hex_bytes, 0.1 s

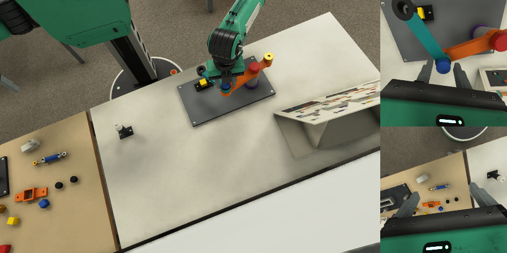R -699 571 350, 0 100 0, 97 0 23, 110. L 22 737 423, 2 100 -1, 100 -2 7, 45. Camera 891, -13 93 34, 99 14 0

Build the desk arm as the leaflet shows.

80080080080080080000080080080080080080097B
